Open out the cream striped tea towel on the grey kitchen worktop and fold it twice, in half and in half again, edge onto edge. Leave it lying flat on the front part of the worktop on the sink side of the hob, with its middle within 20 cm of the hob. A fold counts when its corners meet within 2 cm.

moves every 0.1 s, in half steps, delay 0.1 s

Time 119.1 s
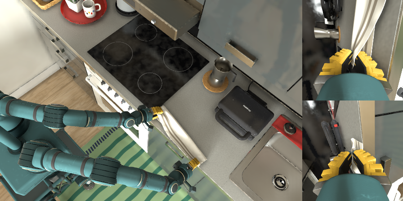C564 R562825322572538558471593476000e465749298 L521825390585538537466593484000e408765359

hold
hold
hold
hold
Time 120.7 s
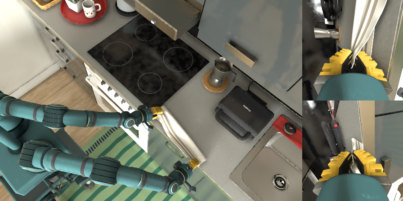C564 R562825322572538558471593476000e465749298 L521825390585538537466593484000e408765359

hold
hold
hold
hold
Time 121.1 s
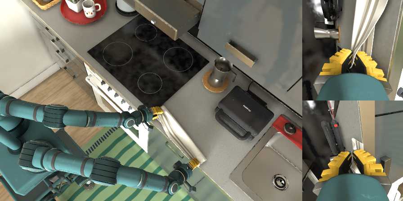C564 R562825322572538558471593476001e465749298 L521825390585538537466593484000e408765359

hold
hold
R506496506 L503496504
R517492511500502500500 L506492506500502500500
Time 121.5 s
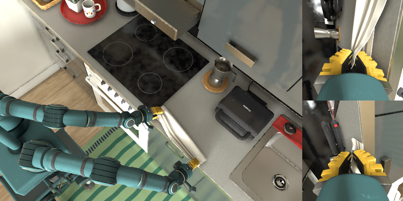C564 R562825322572538558471593476001e465749298 L521825390585538537466593484000e408765359

R531486519500504500500 L510484510499504502500
R541484524499504502500 L515480515499506502500
R547482530499504502500 L519478519499506502500
R549484531499506502500 L523484521499508502500
